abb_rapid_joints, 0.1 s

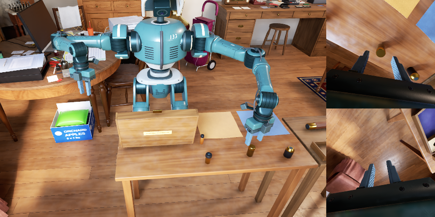R joints 89 95 -77 133 -86 96 -118, 303 -380 951, 8 -4 -100, 42 91 0, 30. L joints 89 45 -98 59 -86 82 -144, 577 375 852, 0 0 -100, -36 93 0, 57. Torso joints 331. Base. Camera 1253 -58 1529, -81 5 -59, 6 100 0
T_ROB_R: MoveAbsJ [88.7,95.1,-77.0,132.5,-86.3,96.2,-117.8], vmax, fine, tool0;
T_ROB_R: g_MoveTo 30.2;
T_ROB_L: MoveAbsJ [88.9,44.5,-97.8,59.5,-86.2,82.4,-144.0], vmax, fine, tool0;
T_ROB_L: g_MoveTo 56.6;
Set_torso [331.5];
Set_base [0.0,0.0,0.0];

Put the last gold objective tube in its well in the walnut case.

T_ROB_L: MoveAbsJ [88.6,44.2,-97.8,58.9,-86.2,82.2,-144.3], vmax, fine, tool0;
T_ROB_L: g_MoveTo 58.7;
Set_base [-0.1,-0.1,0.0];
